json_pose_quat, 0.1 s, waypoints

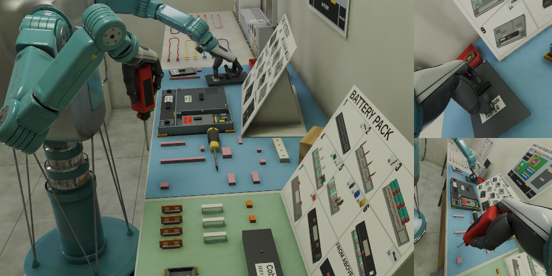R 335 -395 238, -2 15 -99, 62 78 10, 35, tips 14 13 124, 19 63 125, 4 64 125. L 581 293 8, 0 0 -100, -100 -5 0, 17, tips 17 -24 106, 17 -69 107, 6 -44 70. Base. Camera 451 -1414 624, 2 89 -45, 100 -5 -5
{"right": {"position": [0.335, -0.395, 0.238], "rotation": [0.036, -0.327, -0.942, -0.066], "gripper": 0.035, "thumb": [0.014, 0.013, 0.124], "index": [0.019, 0.063, 0.125], "middle": [0.004, 0.064, 0.125]}, "left": {"position": [0.581, 0.293, 0.008], "rotation": [0.000, -0.723, 0.691, -0.002], "gripper": 0.017, "thumb": [0.017, -0.024, 0.106], "index": [0.017, -0.069, 0.107], "middle": [0.006, -0.044, 0.070]}, "base": [0.000, 0.000, 0.000]}

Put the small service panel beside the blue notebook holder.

{"right": {"position": [0.335, -0.396, 0.239], "rotation": [0.038, -0.322, -0.944, -0.064], "gripper": 0.020, "thumb": [0.018, 0.057, 0.111], "index": [0.020, 0.034, 0.111], "middle": [0.005, 0.049, 0.118]}, "left": {"position": [0.580, 0.293, 0.006], "rotation": [0.001, -0.723, 0.691, 0.003], "gripper": 0.019, "middle": [0.006, -0.044, 0.073]}}
